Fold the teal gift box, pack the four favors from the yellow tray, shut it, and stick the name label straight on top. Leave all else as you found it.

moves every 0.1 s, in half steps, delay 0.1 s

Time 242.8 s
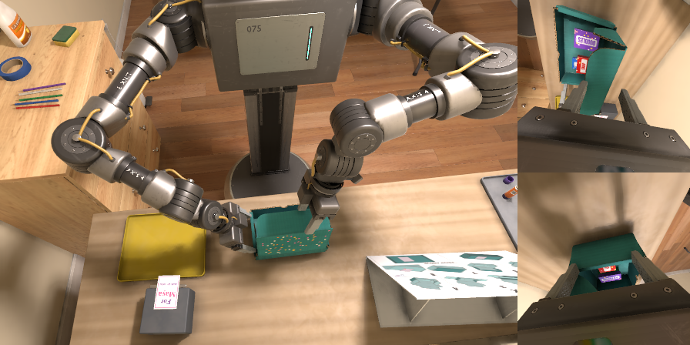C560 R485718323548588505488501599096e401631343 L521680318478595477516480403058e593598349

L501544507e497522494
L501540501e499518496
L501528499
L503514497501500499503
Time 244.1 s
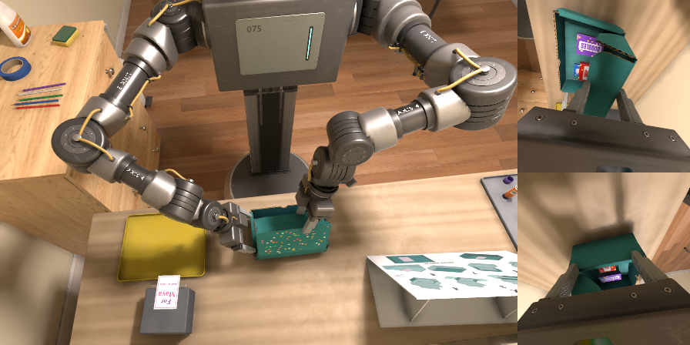C560 R485718323548588505488501599096e401631343 L521690321478595476516479403049e593604348

L500514508499500499506
L499516510499498499505
L497522514494498500500
L497526520489498500490
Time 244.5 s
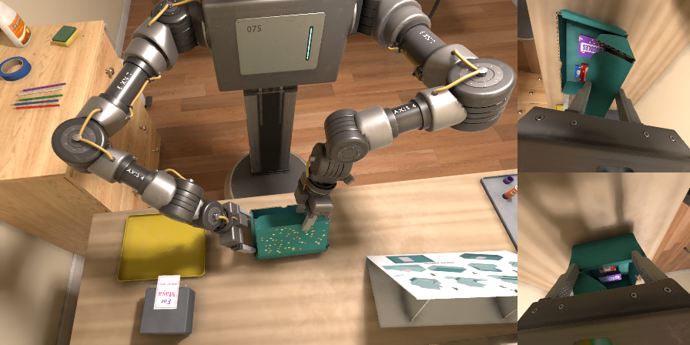C560 R485718323548588505488501599096e401631343 L521691323480594474516477404045e592605348

L499530524484496499504
L497532525483494497500
L499534524482494496500
L497538525479494496497
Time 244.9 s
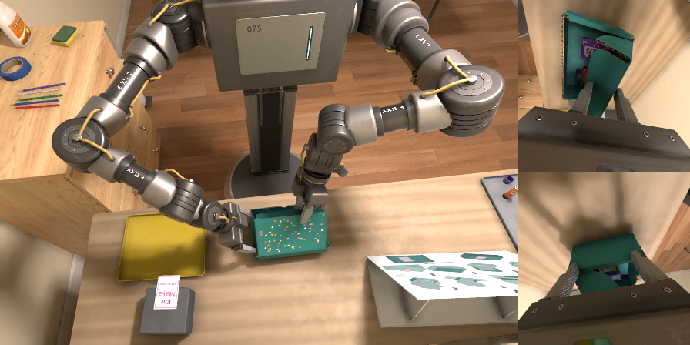C560 R485718323548588505488501599096e401631343 L520696328481591463519466408039e589608347

L497542523477494497500
L496546521477494497500
L496546518480494497500e428534494
L497544514483496497496e422522497
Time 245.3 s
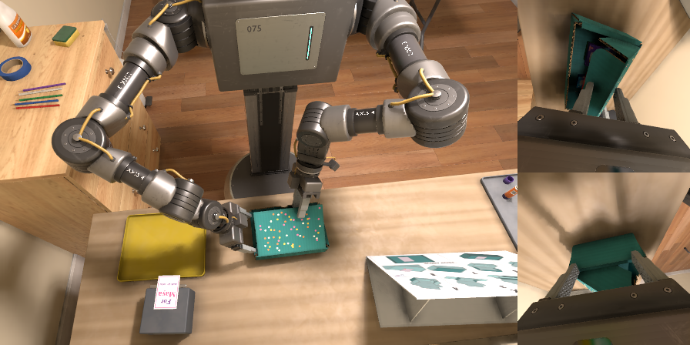C560 R485718323548588505488501599096e401631343 L520704334485584448521451415038e578613344

L497540509487498499509e439522499
L499536504494498500514e467526499
L497526506511502503500e524516498
L497514509530506504515
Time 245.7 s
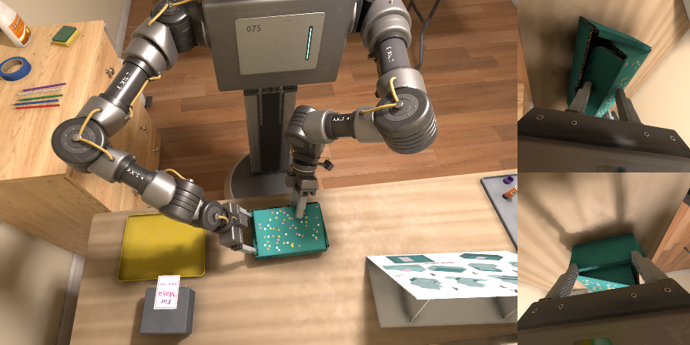C560 R485718323548588505488501599096e401631342 L519711337487581442522446419049e566618344

L496504510538510504500
L493502513540512505500
L493516516537510505500
L496530513531508505500
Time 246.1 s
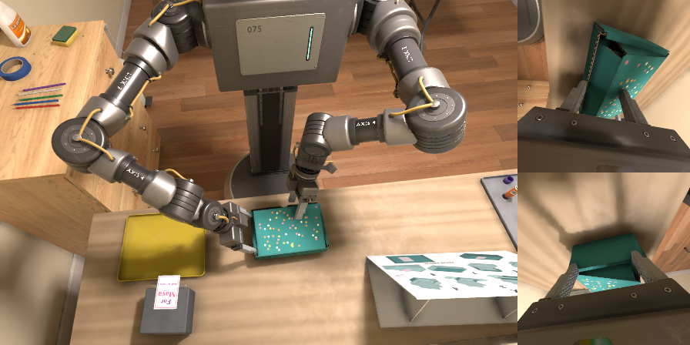C560 R485718323548588505488501599096e401631343 L518712339482592465518468407061e580618344

L499534504518506504500
L500530497509502503500
L503526494
L503522494500500500491
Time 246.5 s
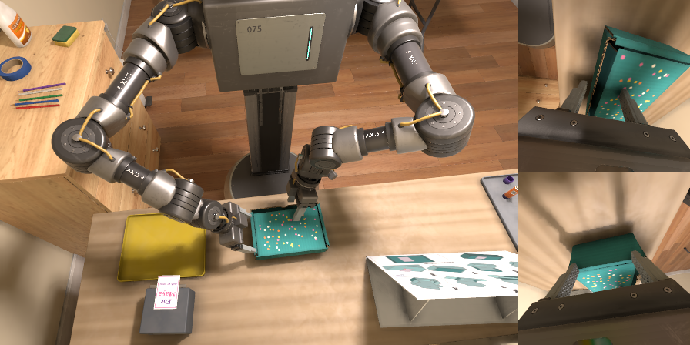C560 R485718323548588505488501599096e401631343 L518718341479595476516480403060e586623345

L501514499
L500510503501500499481
L501510504
L501512499506500500487
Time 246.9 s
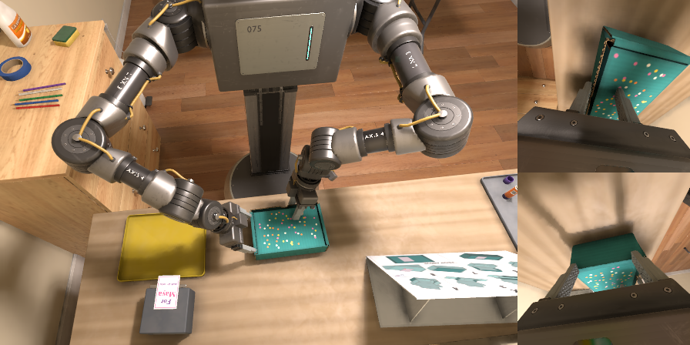C560 R485718323548588505488501599096e401631343 L518719340479594474515477404043e586624345

L501510493
L501512493
hold
L501510493
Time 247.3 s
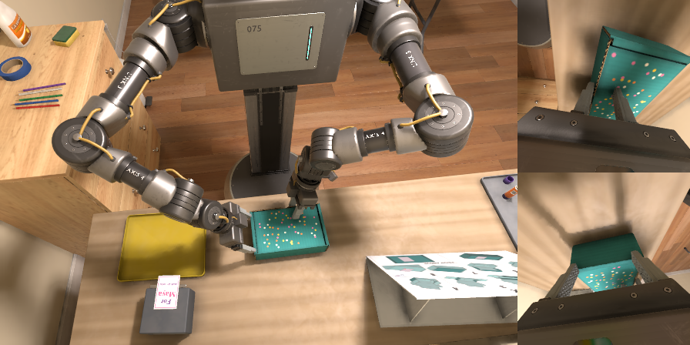C560 R485718323548588505488501599096e401631342 L518719340479595475515478404035e586624345

L501502493503498500505
L503492494501498501515
L503480500501500501506e504476499
L501468504501500501520
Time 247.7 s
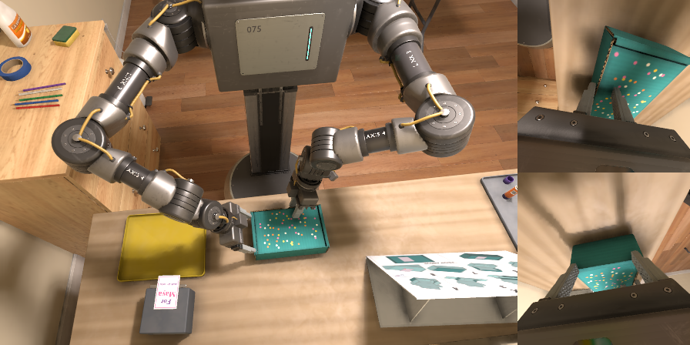C560 R485718323548588504488502599095e401631343 L518717340479595476516479403037e587624345

L499468507
L496472507
L497482503
L499492501
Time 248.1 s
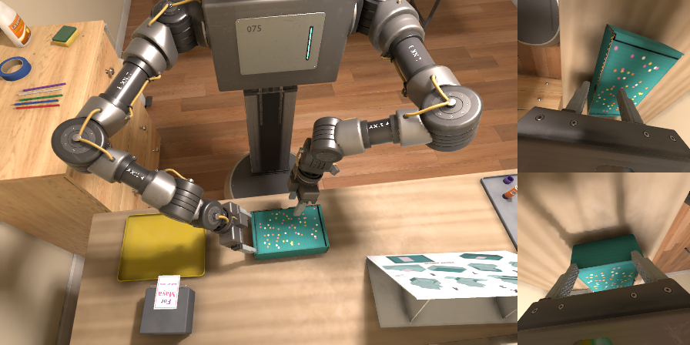C560 R485718323548588504488502599095e401631343 L518711342479595477516480403050e586618345

hold
hold
hold
R490482502504502504495 L515494490496522487505
R473454502499504504482 L532488481488544475500
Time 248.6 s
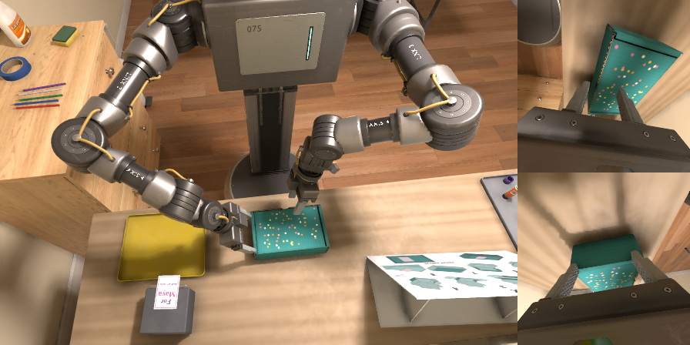C560 R485718323548588504488502599095e401631343 L518710342479595477516480403050e586617345

R435446487475502503500 L541482476486556469500
R392456476449498503485 L541480478485560466506e489454503
R365468469432494504500 L539478480485558466500e486456503
R358474468428494505486 L538478478485558466500e487458504
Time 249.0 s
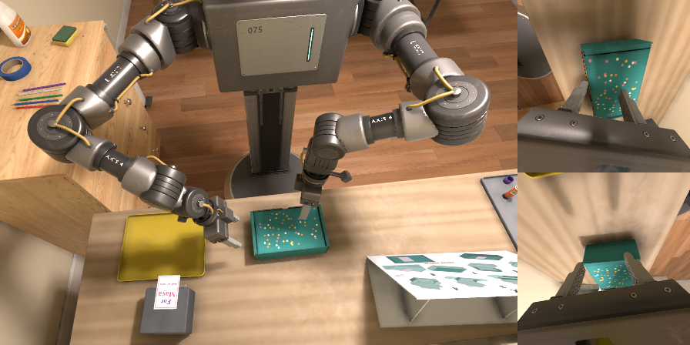C560 R473709320545588488489519598064e387625350 L526707337489596474476472407057e585609345

R358476465426494504500 L539480474485560466500e490464504
R364474465426494504486 L542482474485560466505e493470504
R364472465426494504500 L544480475487558468500e497470506
R365472469429494504493 L544480475487558468500e501472507
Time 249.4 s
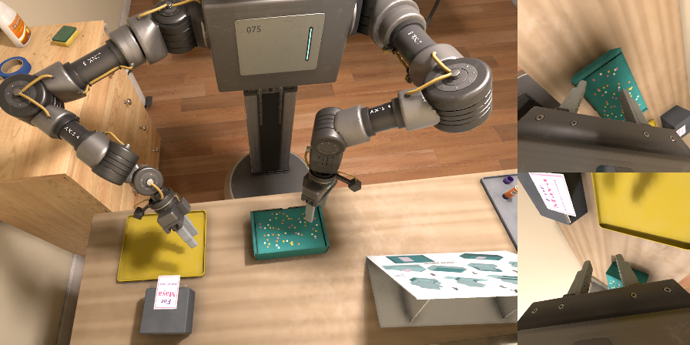C560 R444704313545573448483564575037e362628377 L534703332499594466433474430062e583602346

R388474474441496503500 L544480473485560466500
R422478482455496503500 L541480473485560466504
R459486488473498502500 L538480473486556469500
R484494493 L534482477487548473500
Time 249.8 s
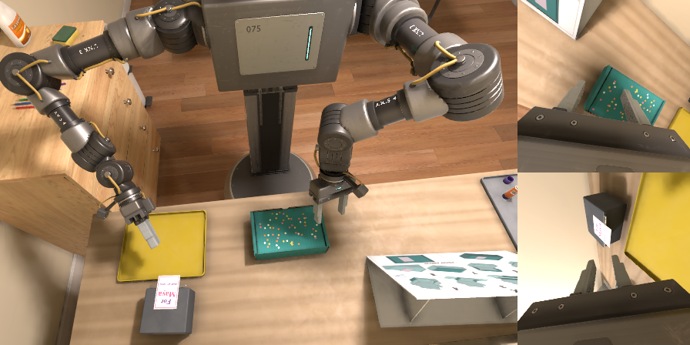C560 R421699309545548424478588542030e352631398 L542699327504590456406489467066e584596348

R497498497496500499500 L522488486493530482500
L508496494499512493500
L500500500
hold
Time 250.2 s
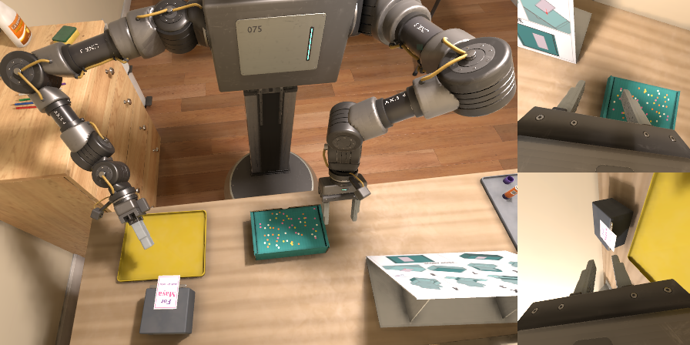C560 R419698308545543422478590537030e351631399 L547696324505587450400500490066e587594349

hold
hold
hold
L500500503
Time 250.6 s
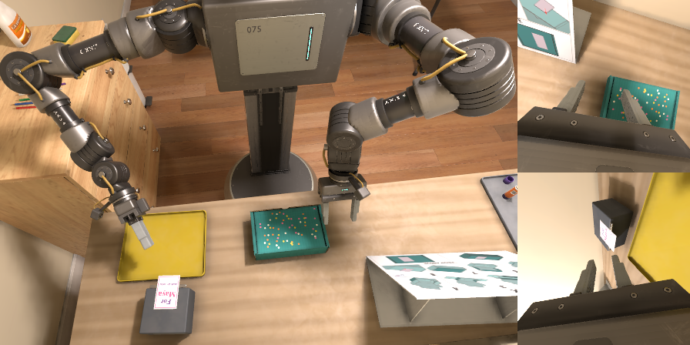C560 R419698308545543422478590537030e351631399 L546696324505587450400500490066e587594349

L499500504
hold
hold
hold
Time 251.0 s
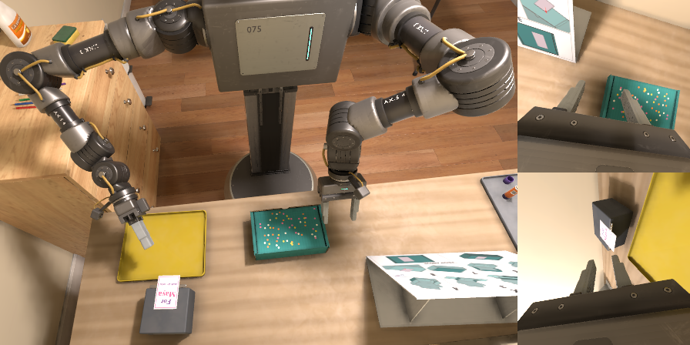C560 R419698308545543422478590538030e352631399 L546696324505587450401500490066e587594349

R511518486493500496503
R518536470484498490497
R522554460477498486500
R519556457473498485493
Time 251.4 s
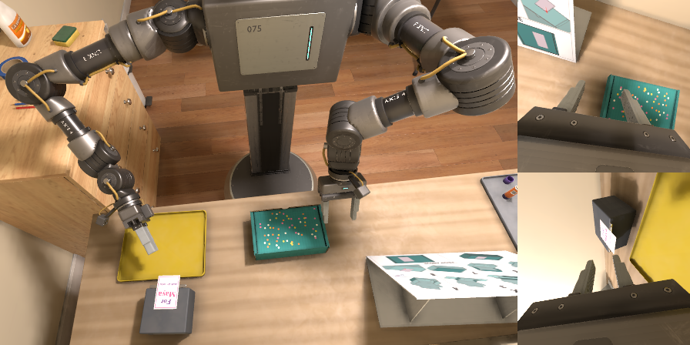C560 R421703304548536420482593531033e354635395 L546696324505587450401500490066e587594349

R521554462476498485500
R521542464479500488500
R521528467487500493500e539550463
R521514467e529524467
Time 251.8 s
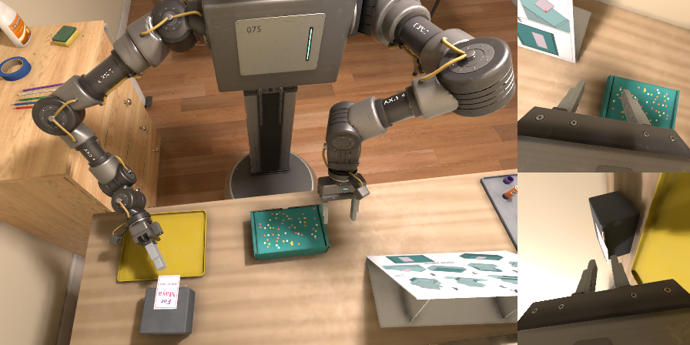C560 R425713296551518416491598516026e362650384 L546696324505587450401500490066e587594349

R519506466
R519506472500502500474
R511502483
hold
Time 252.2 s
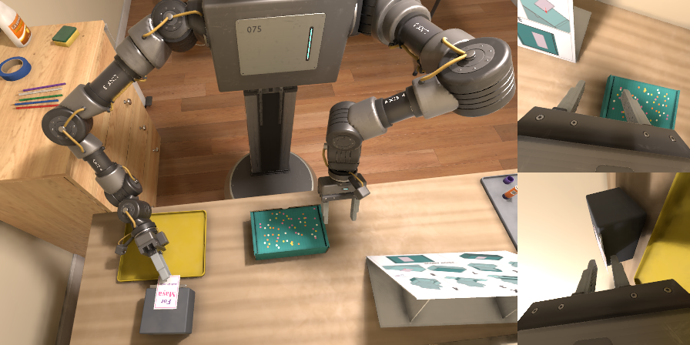C560 R429715290551517416492599514025e368654379 L546696324505587450401500490066e587594349

hold
hold
hold
hold
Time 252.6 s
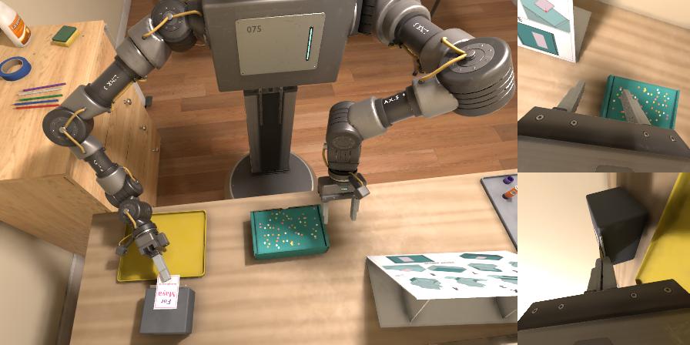C560 R429714289551516415492599515001e368655378 L546696324505587450401500490066e587594349

hold
hold
hold
R499502501
hold
